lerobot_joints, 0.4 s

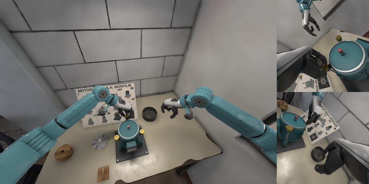R joints 46 50 -44 115 60 -68 8, 468 -189 987, 0 1 -100, 75 66 0, 23, tips 15 20 124, 15 73 126, 6 43 74. L joints 54 25 -51 90 71 -74 -32, 486 57 956, 0 0 -100, -19 98 0, 5, tips 6 -34 124, 25 -63 126, 7 -45 70. Torso joints 365. Base. Camera 134 -3 1432, 77 -3 -63, -4 -100 0
{"right_j1.pos": 45.8, "right_j2.pos": 50.0, "right_j3.pos": -44.3, "right_j4.pos": 114.9, "right_j5.pos": 59.8, "right_j6.pos": -68.4, "right_j7.pos": 8.3, "right_grip.pos": 24, "right_thumb_x.pos": 14.9, "right_thumb_y.pos": 20.2, "right_thumb_z.pos": 124.1, "right_index_x.pos": 15.4, "right_index_y.pos": 73.3, "right_index_z.pos": 125.6, "right_middle_x.pos": 5.9, "right_middle_y.pos": 43.3, "right_middle_z.pos": 74.0, "left_j1.pos": 54.1, "left_j2.pos": 24.7, "left_j3.pos": -50.6, "left_j4.pos": 89.7, "left_j5.pos": 71.5, "left_j6.pos": -73.8, "left_j7.pos": -32.3, "left_grip.pos": 5, "left_thumb_x.pos": 5.6, "left_thumb_y.pos": -34.0, "left_thumb_z.pos": 124.0, "left_index_x.pos": 24.6, "left_index_y.pos": -63.4, "left_index_z.pos": 125.6, "left_middle_x.pos": 6.8, "left_middle_y.pos": -44.8, "left_middle_z.pos": 70.5, "t1.pos": 365.1, "forward.pos": 0.0, "left.pos": 0.0, "turn_left.pos": 0.0}

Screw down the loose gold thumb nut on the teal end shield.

{"right_j1.pos": 45.8, "right_j2.pos": 50.0, "right_j3.pos": -44.4, "right_j4.pos": 114.8, "right_j5.pos": 59.8, "right_j6.pos": -68.4, "right_j7.pos": 8.3, "right_grip.pos": 24, "right_thumb_x.pos": 15.0, "right_thumb_y.pos": 20.0, "right_thumb_z.pos": 124.1, "right_index_x.pos": 15.3, "right_index_y.pos": 73.3, "right_index_z.pos": 125.6, "right_middle_x.pos": 5.8, "right_middle_y.pos": 43.3, "right_middle_z.pos": 74.2, "left_j1.pos": 54.1, "left_j2.pos": 24.6, "left_j3.pos": -50.6, "left_j4.pos": 89.6, "left_j5.pos": 71.5, "left_j6.pos": -73.8, "left_j7.pos": -32.4, "left_grip.pos": 3, "left_thumb_x.pos": -1.9, "left_thumb_y.pos": -34.0, "left_thumb_z.pos": 123.8, "left_index_x.pos": 31.2, "left_index_y.pos": -62.5, "left_index_z.pos": 125.5, "left_middle_x.pos": 6.8, "left_middle_y.pos": -44.8, "left_middle_z.pos": 70.6, "t1.pos": 365.1, "forward.pos": 0.0, "left.pos": -0.1, "turn_left.pos": 0.0}
